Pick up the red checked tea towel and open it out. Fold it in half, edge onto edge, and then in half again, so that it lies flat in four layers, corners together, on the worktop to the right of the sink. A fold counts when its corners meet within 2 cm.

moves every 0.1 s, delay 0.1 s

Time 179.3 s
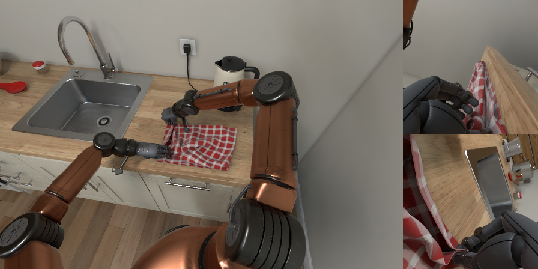C553 R465662392502595531401497516000t513530605i518540605m503539606r489539603e547581342 L461663348545585528411542514032t513483604i518438605m503438605r489438602e400624270 E464552

L502501504
L502501504t500495500i500505500m500505500r500505500
L502501504t500495500i500505500m500505500r500505500
L503501503t500495500i500505500m500505500r500505500
L503501502t500496500i500505500m500505500r500505500
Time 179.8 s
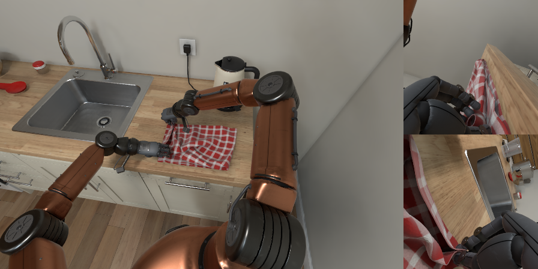C553 R465662392502595531401497516000t513530605i518540605m503539606r489539603e547581342 L461664350545585528411542514021t513478605i518444605m503444605r489444602e402624271 E464552

L501500501t500495500i500505500m500506500r500505500
Lt500495500i500505500m500506500r500505500e501503499
Lt500495500i500506500m500506500r500505500
Lt500495500i500506500m500506500r500505500
Lt499494500i500506500m500506500r500505500
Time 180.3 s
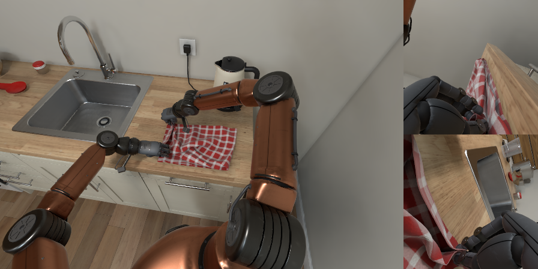C553 R465662392502595531401497516000t513530605i518540605m503539606r489539603e547581342 L462664351545585528411542514005t513471605i518453606m503453606r489452602e403625272 E464552

Lt499494499i500506499m500506499r500505500
Lt499493499i500507498m500506499r500505500
Lt500493499i499503499m500503499r500506500
Lt501480493i498511496m501507496
Lt504466482i497520490m502512493
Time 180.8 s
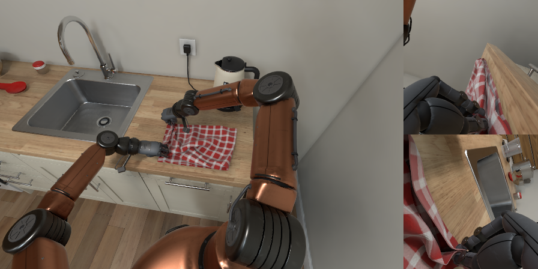C553 R465662392502595531401497516000t513530605i518540605m503539606r489539603e547581342 L462664351545585528411542514000t513469606i518456606m503457607r489460602e403625272 E464552

Lt506457472i497527485m502516491
hold
hold
R501497499500500501500 L500495498501501501500
R503494498e509502498 L500488495501501503500
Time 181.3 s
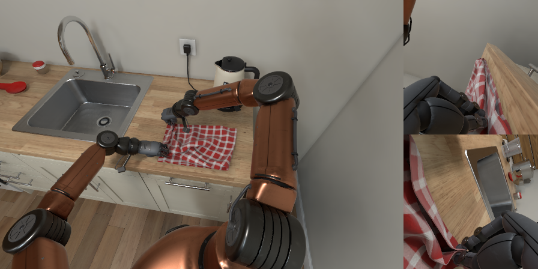C553 R465662392502595531401497516000t513530605i518540605m503539606r489539603e547581342 L462664351545585528410542515000t513467605i518458605m503457607r489461603e403625272 E464552

R506491498500500501500e512502497 L501484493500500504500
R508489498e513500496 L503484493500500505500
R509485499500500502500e515499495 L506483493500500505500
R511482499e518501494 L509481493500500505500
R512480499501500502500e522503492 L511480493499501506500
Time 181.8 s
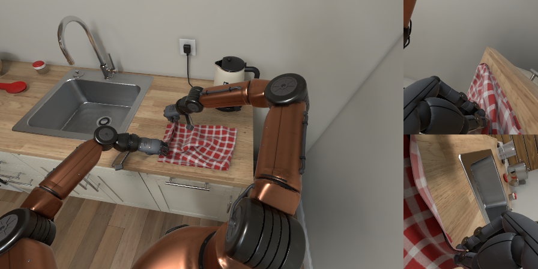C553 R469657391500595531401495516000t513530605i518540605m503539606r489539603e553581340 L463656348538588528408535515000t513467605i518458606m503457607r489461603e399618270 E464552

R512480497501500502500e521503492 L512480493499501506500
R508486498e514502494 L509487495499501504500
R503494499e505501498 L503495498
Re501502500 L500499500500500500500
hold
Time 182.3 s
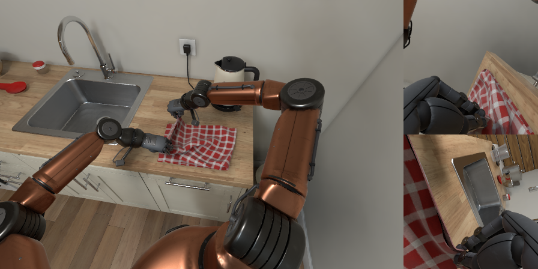C553 R473649390498595532402492516000t513530605i518540605m503539606r489539603e561582337 L467649345531591526405527516000t513467605i518458606m503457607r489461603e398609271 E464552

hold
hold
hold
R514486499500500502500 L511487497500500502500
R527472498500500504500 L524474494501500505500
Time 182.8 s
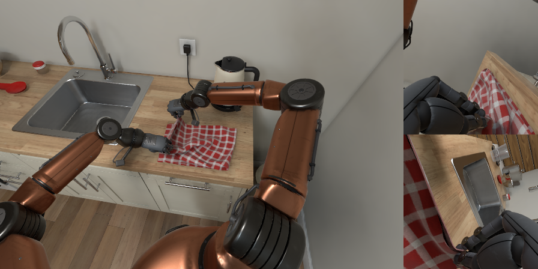C553 R473649390498595531402492516000t513530605i518540605m503539606r489539603e561582337 L467649345531591527405528516000t513467605i518458606m503457607r489461603e398609271 E464552

R533466496501500505500 L533468493501500506500
R532467496501500504500 L533468493501500505500
R530467496500500503500 L531467493501500505500
R529467496500500503500 L529466494501500504500e514472510
R530466496501499504500 L530465494501500504500
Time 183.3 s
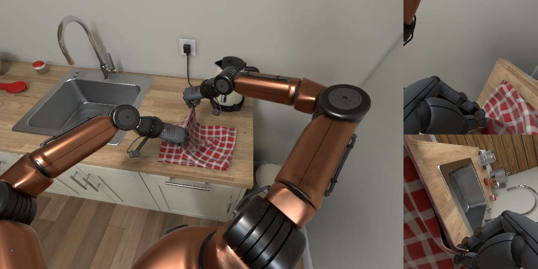C553 R489632388491594532403485517000t513530605i518540605m503539606r489539603e577578325 L483632342522593528403518516000t513467605i518458606m503457607r489461603e402592276 E464552

R530465496501499504500 L531465493500500504500
R530466497500500504500 L531466494500500504500
R530467497500500503500 L529468495501500504500m502516490
R530468496501500503500 L530468495501500504500
R531469494501500504500 L531468494501500503500
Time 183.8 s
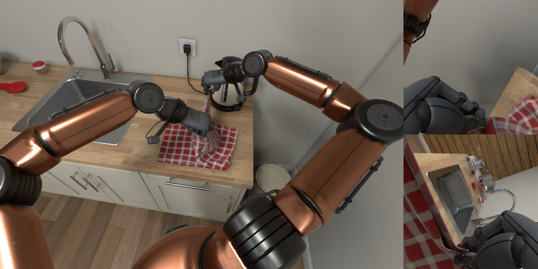C553 R505613386484593533404478516000t513530605i518540605m503539606r489539603e588578313 L499614339514595529402510516000t513467605i518458606m503457607r489460603e413576281 E464552

R534472495500500504500 L533470493501500503500
R537475496500500503500 L534473493500500503500
R539479496500500503500 L537477493500500503500
R541483495500500503500 L540482493501500503500e534487506
R542489495500500503500 L541489493501500503500
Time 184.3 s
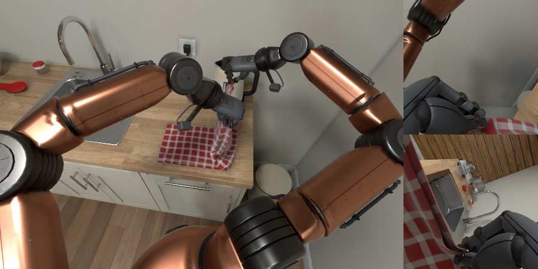C553 R526597382478591534405471515000t513530605i518540605m503539606r489539603e596580302 L520598335508595530401503516000t513466605i518458606m502457607r489460603e429563283 E464552

R543495496500500503500 L541495493501500503500
R543500496501500503500 L541501492
R543504496501500502500e508518488 L542505491500500502500
R544507495500501502500 L543509492500500503500
R542508495500501502500 L541511493501500502500
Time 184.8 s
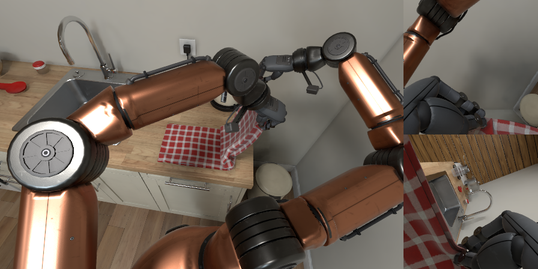C553 R550596379473590535407466515000t513530605i518541605m503539606r489539603e601588294 L543597331503595531401498516000t513466605i518458606m502457607r489460603e449559286 E464552

R526506497 L526508495501500501500
R508502499
R499500501500500500500
hold
hold
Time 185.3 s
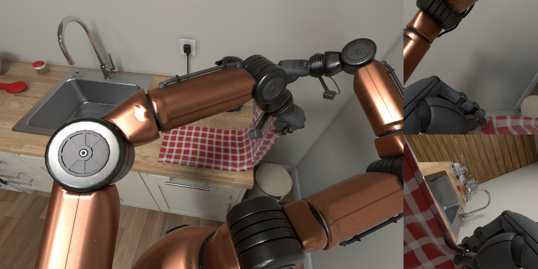C553 R559598377472589536408465515000t513530605i518541605m503539606r489539603e603591290 L552599329502595532401496516000t513466605i518457606m502457607r489460603e461560286 E464552

hold
hold
hold
hold
hold
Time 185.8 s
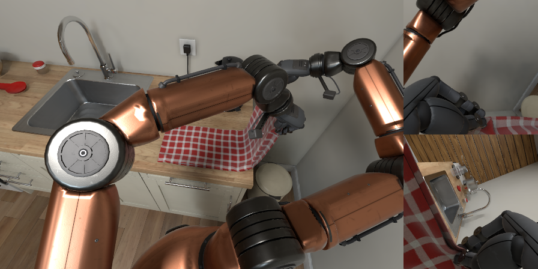C553 R559598377472589536408465515000t513530605i518541605m503539606r489539603e603591290 L552599329502595532401496516000t513466605i518457606m502457607r489460603e460560286 E464552

hold
hold
hold
hold
hold
